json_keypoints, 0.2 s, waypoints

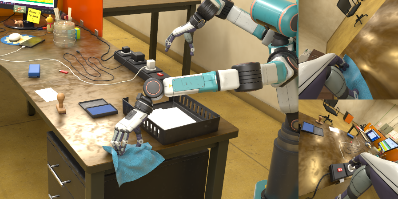R 547 78 171, 0 0 -100, 100 0 0, 93, tips 15 -10 122, 21 103 119, 4 105 123, -13 105 119, -28 101 98. L 582 705 15, -13 12 -98, -71 -71 1, 66, tips 14 -7 121, 20 -90 123, 4 -87 123, -12 -84 119, -28 -85 106. Camera 169 2120 858, 22 -89 -41, -96 -26 5
{"right": {"points": [547.3, 78.2, 290.9, 490.4, 78.2, 171.1, 603.5, 77.9, 170.7], "thumb": [14.8, -9.7, 122.0], "index": [21.3, 103.4, 119.1], "middle": [3.9, 105.1, 122.9], "ring": [-12.6, 105.4, 119.5], "little": [-28.4, 101.5, 98.4]}, "left": {"points": [597.5, 690.2, 132.6, 551.5, 674.2, 14.7, 612.8, 735.2, 14.3], "thumb": [14.4, -6.9, 121.4], "index": [20.3, -89.8, 122.6], "middle": [3.9, -87.0, 122.7], "ring": [-12.5, -83.7, 119.4], "little": [-27.8, -84.7, 105.7]}}

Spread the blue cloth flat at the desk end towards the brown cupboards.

{"right": {"points": [547.5, 79.1, 290.6, 490.5, 79.0, 170.8, 603.6, 78.8, 170.3]}, "left": {"points": [610.8, 679.7, 127.9, 564.2, 663.4, 10.3, 625.5, 724.5, 9.4], "thumb": [15.4, -6.7, 121.5], "index": [21.1, -89.6, 122.7], "middle": [3.8, -86.8, 122.7], "ring": [-12.5, -83.9, 119.4], "little": [-27.8, -84.8, 106.1]}}
